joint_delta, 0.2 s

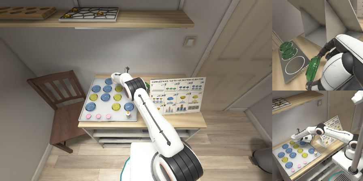R joints -27 75 53 -87 114 166, 722 66 48, 52 -62 -59, -77 -64 0, 57, tips 22 13 177, 22 120 178, 9 64 89, -14 61 79, -31 59 72. Torso joints 586. Base. Head 0 50. Camera 19 158 828, 64 0 -77, 0 -100 0

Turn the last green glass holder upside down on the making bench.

R503492500525493476485t500513499i500487499m500500500r500500500l501500501 B500500500
